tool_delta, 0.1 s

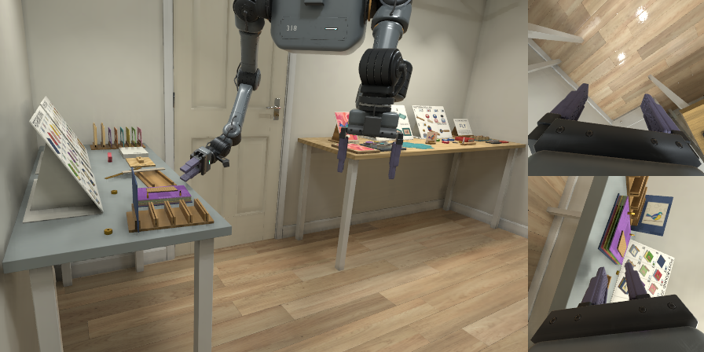R -266 344 1214, -51 34 -79, 10 -89 -45, 33. L 229 170 718, 0 100 0, 95 0 -31, 94. Base. Camera 397, 2 27 96, 100 -6 0

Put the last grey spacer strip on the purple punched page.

R477495497512512490504 L500500500 B500500500
